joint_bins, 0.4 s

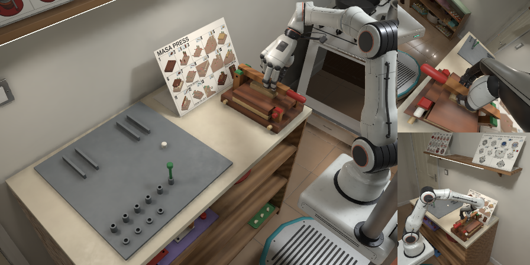R joints 27 20 92 1 105 -161, 544 -112 155, 6 1 -100, -4 100 1, 24, tips 22 43 176, 34 88 178, 9 89 178, -14 61 80, -31 60 73. Torso joints 480. Base. Camera -102 957 1070, 51 -49 -71, -69 -72 1

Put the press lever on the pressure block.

128 130 131 131 123 128 17 128 128 128 128 128 128 128 128 128 128 128 128 128 128 128 128 128 128 128
